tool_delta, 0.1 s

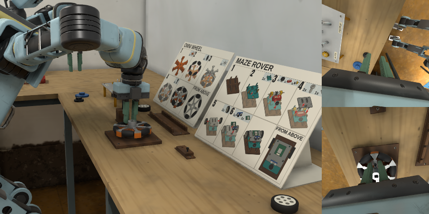R -96 370 1234, -5 100 -2, 89 6 46, 16. L -351 268 1612, 0 100 0, -87 0 -49, 26. Base. Camera 430, 0 26 97, 100 -2 0

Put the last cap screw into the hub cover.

R500500497500500500500 L500500500 B500500500
